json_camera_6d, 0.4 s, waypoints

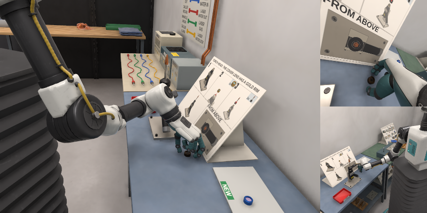R 96 157 817, -4 90 43, 94 18 -29, 43, tips 15 20 124, 23 77 125, 7 77 125, -10 41 66, -21 39 59. Base. Camera 507, 6 -90 -43
{"arm": {"position": [0.096, 0.157, 0.817], "rotation": [0.340, -0.394, 0.854, 0.940, 0.177, -0.292], "gripper": 0.043, "thumb": [0.015, 0.020, 0.124], "index": [0.023, 0.077, 0.125], "middle": [0.007, 0.077, 0.125], "ring": [-0.010, 0.041, 0.066], "little": [-0.021, 0.039, 0.059]}, "base": [0.000, 0.000, 0.000]}

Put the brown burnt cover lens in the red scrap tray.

{"arm": {"position": [0.096, 0.157, 0.817], "rotation": [0.340, -0.395, 0.854, 0.940, 0.176, -0.293], "gripper": 0.042, "thumb": [0.015, 0.020, 0.124], "index": [0.023, 0.074, 0.126], "middle": [0.007, 0.073, 0.125], "ring": [-0.010, 0.040, 0.066], "little": [-0.021, 0.039, 0.060]}, "base": [0.000, 0.000, 0.000]}
